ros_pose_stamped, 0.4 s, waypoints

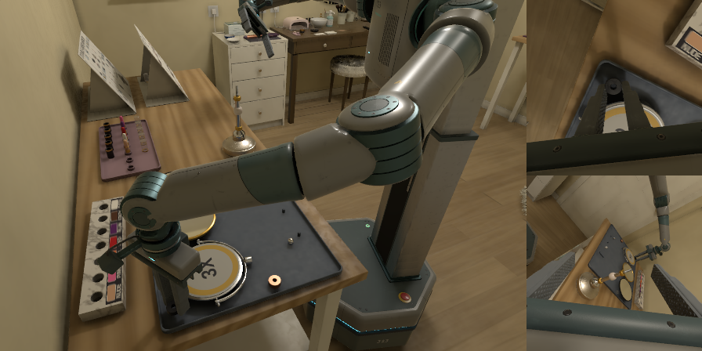R 435 -333 307, -10 94 -34, 61 32 72, 128. L 687 521 35, 1 0 -100, 77 -64 1, 26. Base. Camera 561 920 614, -9 -81 -58, -99 11 0
right_pose: {position: {x: 0.4354, y: -0.3328, z: 0.3074}, orientation: {x: -0.239, y: -0.781, z: -0.531, w: 0.226}}
right_gripper: {position: 0.1280}
left_pose: {position: {x: 0.6870, y: 0.5208, z: 0.0346}, orientation: {x: 0.905, y: 0.426, z: 0.002, w: 0.003}}
left_gripper: {position: 0.0259}
base: {forward: 0.0000, left: 0.0000, turn_left: 0.000}

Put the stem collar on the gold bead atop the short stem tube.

right_pose: {position: {x: 0.4349, y: -0.3329, z: 0.3076}, orientation: {x: -0.239, y: -0.781, z: -0.531, w: 0.225}}
left_pose: {position: {x: 0.6707, y: 0.4604, z: 0.1057}, orientation: {x: 0.934, y: 0.356, z: -0.002, w: -0.001}}
left_gripper: {position: 0.0000}
